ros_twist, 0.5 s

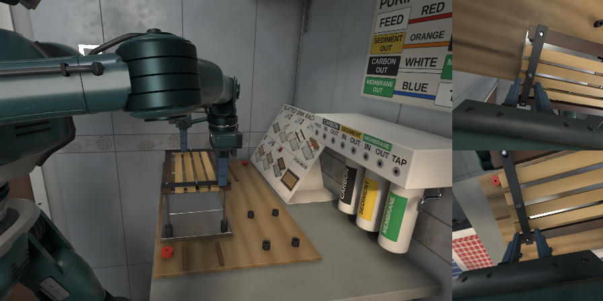R 455 75 167, 0 1 -100, -8 100 0, 28. L 354 328 169, 0 -4 -100, 7 -100 4, 28. Base. Camera 398 -526 432, 11 95 -31, 99 -10 3

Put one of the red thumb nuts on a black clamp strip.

right_twist: {linear: {x: -0.075, y: -0.049, z: 0.047}, angular: {x: 0.01, y: -0.14, z: 0.28}}
right_gripper: {position: 0.039}
left_twist: {linear: {x: 0.078, y: 0.076, z: 0.043}, angular: {x: 0.01, y: -0.04, z: 0.05}}
left_gripper: {position: 0.039}
cmd_vel: {linear: {x: 0.000, y: 0.000}, angular: {z: 0.000}}
